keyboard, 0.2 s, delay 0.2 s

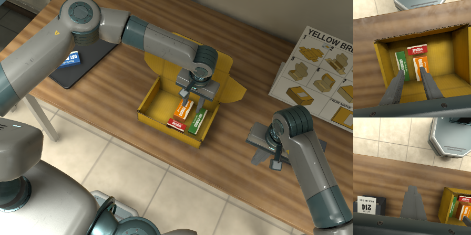R 316 883 309, -1 100 0, -90 0 44, 0. L 138 968 532, 0 100 0, -89 0 46, 41. Base. Camera 1861, 8 89 45, 100 -9 0

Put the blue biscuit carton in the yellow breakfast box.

L> a44 r2 w16 e2
